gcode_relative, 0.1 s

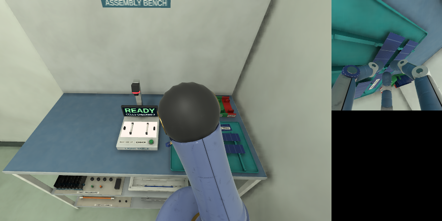R 482 40 77, 56 -19 -81, 82 -2 58, 14, tips 0 -15 146, 13 8 147, -13 8 147. Base. Head 0 46. Camera 21 151 737, 70 0 -72, 0 -100 0

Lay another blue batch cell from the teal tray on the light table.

G91 G1 X1.3 Y-3.6 Z-3.1 A0.0 B0.0 C0.0 S15.9
M100 (thumb) 0.0 -1.5 0.0
M100 (middle) -0.9 0.7 -0.1
